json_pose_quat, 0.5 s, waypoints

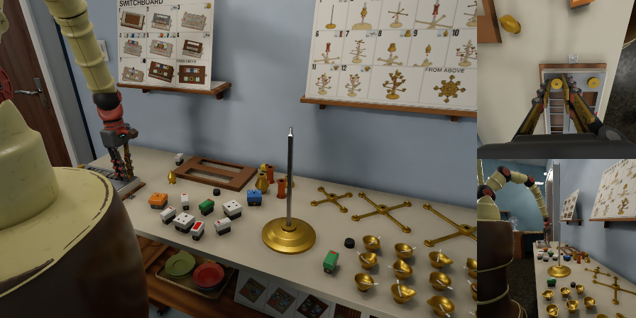R 576 215 65, 0 -1 -100, -99 14 0, 24. Base. Camera -246 -476 593, 85 28 -45, 28 -96 -5
{"arm": {"position": [0.576, 0.215, 0.065], "rotation": [0.000, 0.655, -0.755, 0.003], "gripper": 0.024}, "base": [0.000, 0.000, 0.000]}

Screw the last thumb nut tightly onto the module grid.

{"arm": {"position": [0.576, 0.216, 0.065], "rotation": [0.001, 0.103, -0.995, 0.002], "gripper": 0.015}}
